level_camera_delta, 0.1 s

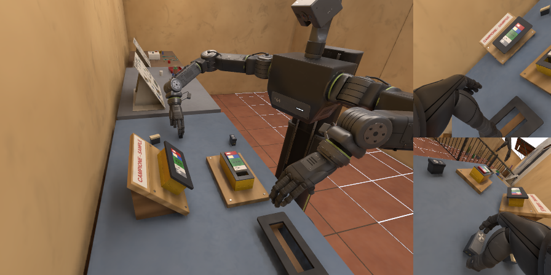R -107 499 906, 1 100 0, 26 0 -96, 58, tips 13 4 105, 20 75 106, 5 75 105, -9 34 55, -18 32 50. L 216 362 364, 0 100 0, 98 0 21, 81, tips 13 10 103, 18 -89 104, 3 -90 105, -11 -90 102, -24 -88 86. Base. Camera 539, 2 51 86, 100 -4 0

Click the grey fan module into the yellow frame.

R500502500500500500499t500500500i501499500m500499500r500500500l501500500 L499500499 B500500500
